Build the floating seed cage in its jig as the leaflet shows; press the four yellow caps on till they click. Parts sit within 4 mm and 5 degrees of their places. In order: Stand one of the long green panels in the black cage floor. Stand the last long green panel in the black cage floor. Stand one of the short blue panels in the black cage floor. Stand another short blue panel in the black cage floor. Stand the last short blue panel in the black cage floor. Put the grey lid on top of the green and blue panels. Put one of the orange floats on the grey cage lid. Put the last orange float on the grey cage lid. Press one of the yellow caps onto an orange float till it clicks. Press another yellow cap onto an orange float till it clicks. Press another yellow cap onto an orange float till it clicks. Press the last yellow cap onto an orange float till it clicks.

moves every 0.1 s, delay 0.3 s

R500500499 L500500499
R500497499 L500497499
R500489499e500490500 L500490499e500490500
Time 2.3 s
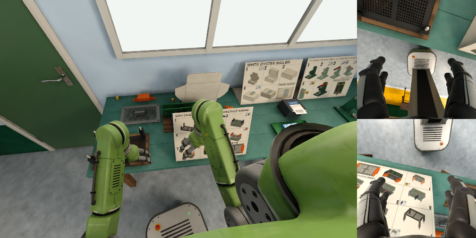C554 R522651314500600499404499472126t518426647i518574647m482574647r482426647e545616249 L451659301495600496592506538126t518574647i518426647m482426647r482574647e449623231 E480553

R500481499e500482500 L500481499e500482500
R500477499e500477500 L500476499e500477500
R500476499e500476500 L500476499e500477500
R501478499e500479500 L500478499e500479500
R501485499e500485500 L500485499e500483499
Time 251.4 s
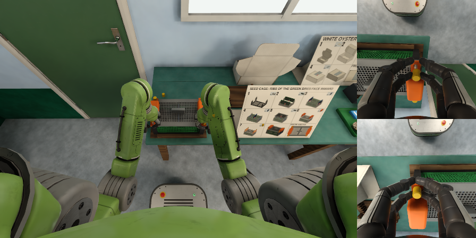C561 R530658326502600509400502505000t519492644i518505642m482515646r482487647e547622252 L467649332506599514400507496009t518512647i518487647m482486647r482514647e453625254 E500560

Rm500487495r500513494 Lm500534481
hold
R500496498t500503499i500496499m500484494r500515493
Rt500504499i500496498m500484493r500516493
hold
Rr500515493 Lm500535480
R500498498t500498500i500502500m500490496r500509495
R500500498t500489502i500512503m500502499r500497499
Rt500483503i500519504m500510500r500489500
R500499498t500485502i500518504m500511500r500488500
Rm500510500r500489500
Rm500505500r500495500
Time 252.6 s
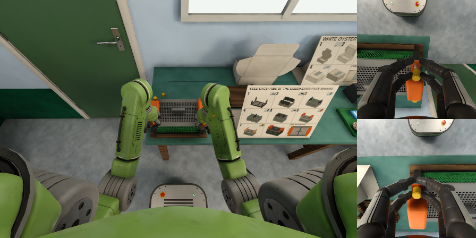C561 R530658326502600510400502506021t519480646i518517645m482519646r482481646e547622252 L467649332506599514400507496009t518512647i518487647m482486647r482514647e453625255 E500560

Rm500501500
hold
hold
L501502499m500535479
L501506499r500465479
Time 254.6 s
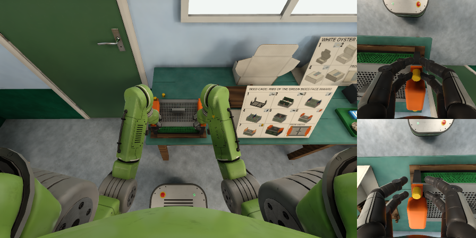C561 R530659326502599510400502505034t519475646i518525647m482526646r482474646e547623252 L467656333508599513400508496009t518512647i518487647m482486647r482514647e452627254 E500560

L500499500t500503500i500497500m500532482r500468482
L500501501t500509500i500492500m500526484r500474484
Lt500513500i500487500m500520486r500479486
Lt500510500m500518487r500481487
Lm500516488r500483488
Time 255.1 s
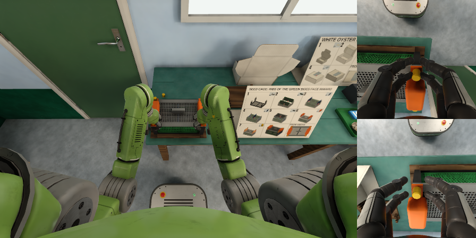C561 R530659327502599510400502505034t519475646i518525647m482526646r482474646e547623253 L467656333508599513400508496014t518515647i518485647m482486647r482514647e453627254 E500560

Lm500514490r500485490
Lm500513492r500487493
Lm500511494r500489495
Lm500509496r500491496
Lm500508497r500493497
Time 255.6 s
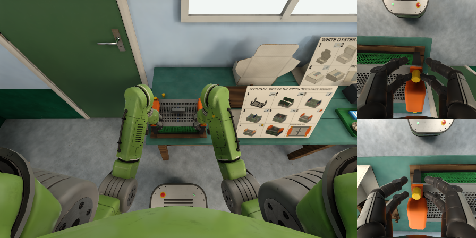C561 R530659326502599510400502505034t519475646i518525647m482526646r482474646e547623252 L467657333508599512400508496035t518525647i518474647m482485642r482515642e453628254 E500560

Lm500506498r500495498
Lm500504500r500497500
Lm500502500r500499500
Lm500501501r500500501
Lm500499501r500501501
L500499499m500497501r500503502
Lm500496501r500504502
Lm500494502r500506502
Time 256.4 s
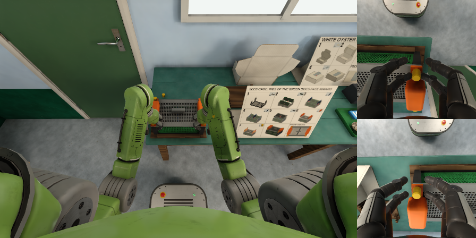C561 R530659326502599510400502505034t519475646i518525647m482526646r482474646e547623252 L467656333508599513400508496035t518525647i518474647m482483644r482517644e453628254 E500560

Lm500494502r500506501
Lm500495501r500505501
hold
Lm500498500
hold
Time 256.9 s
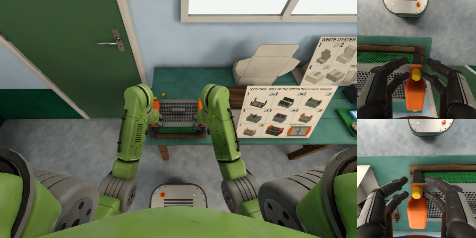C561 R530659326502599510400502505034t519475646i518525647m482526646r482474646e547623252 L467656333508599513400508496035t518525647i518474647m482476646r482524647e453628254 E500560

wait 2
R500494499 L500493499t500501500i500499500m500499500r500502500
R501487500 L500485501
R504474501500501500500 L500472507501499501500r500501500
R511465502499502500500 L502464517502497501500m500499500
R528467503499504501500e503481508 L505471536503493502500
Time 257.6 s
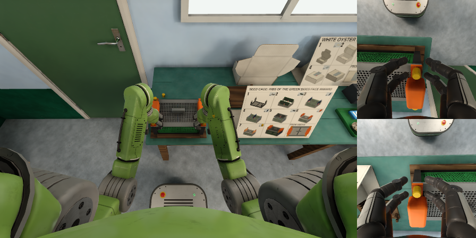C561 R531656326502599510400502505034t519475646i518525647m482526646r482474646e547621253 L467654333508599513400508496036t518526647i518474647m482474646r482526647e453626255 E500560

R544478503499506501500e506489507 L506485554504489503500
R555489503498508501500 L507494564505487503500
R559497501497508501500 L506497566507487503500
R559500497498508501500 L506498564508486503500
R558500494498509500500 L506499561509486503500
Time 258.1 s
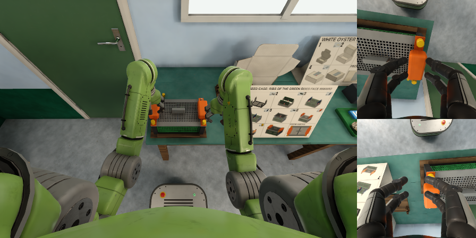C561 R548642328501600508401500514034t519475646i518525647m482526646r482474646e549612256 L469641355501598518402504482037t518526647i518473647m482474646r482526647e458617276 E500560

R557498491498509500500 L504500559509487502500
R555498489498509500500 L503503557510487502500
R553500487498509500500 L502515555510487502500
R552501485498508499500 L503529550510488501500
R553501482498508499500 L502540540509490500500
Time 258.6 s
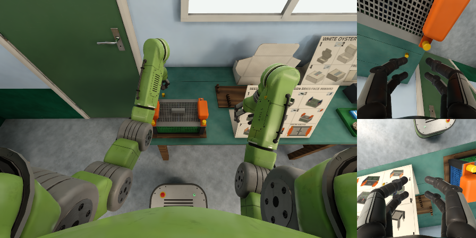C561 R581642325499600504405498531034t519475646i518525647m482526646r482474646e555609259 L471642391488595530410503456037t518526647i518473647m482474646r482526647e464613301 E500560

R552500480498509500500 L502545528507493500500
R547501479498508500500 L502546515505496500500
R538502480498507499500 L502542505
R523506486 L500531499
R510508492500502499500 L499520498
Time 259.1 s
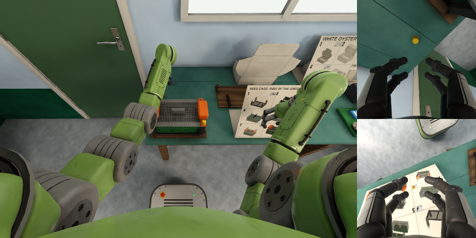C561 R605642316498600500410498544034t519475646i518525647m482526646r482474646e563607261 L472661406482592536417505444037t518526647i518473647m482474646r482526647e468609310 E500560

R502505496 L498510499
hold
hold
R499500499 L500499498
hold
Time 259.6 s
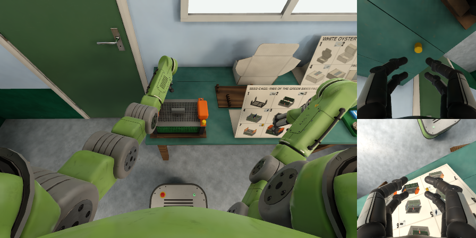C561 R612645312499600500412499548034t519475646i518525647m482526646r482474646e566609261 L472671407482591537417507444037t518526647i518473647m482474646r482526647e468610310 E500560

Le499492500
Le500493502
hold
hold
hold
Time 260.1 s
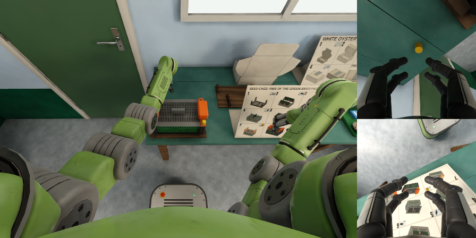C561 R612646312499600500412499548034t519475646i518525647m482526646r482474646e565609261 L472671407482591537417507444037t518526647i518473647m482474646r482526647e468610310 E500560

hold
hold
L498499499
R498498499
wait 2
L499498498
hold
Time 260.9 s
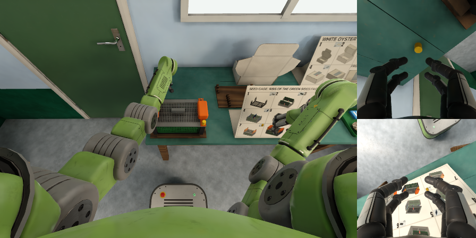C561 R612646313499600500412499548034t519475646i518525647m482526646r482474646e565609261 L472672407482591537417507444037t518526647i518473647m482474646r482526647e468610310 E500560

L498502498
L497507497
L497513496
L498520497501500499500
L499521498
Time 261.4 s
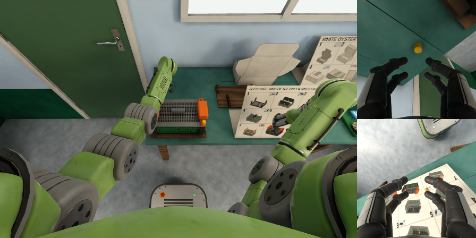C561 R612646313499600500412499548034t519475646i518525647m482526646r482474646e565609261 L471673406482591537417507444037t518526647i518473647m482474646r482526647e467610310 E500560

L499517498
L500510498
hold
L499500498
hold
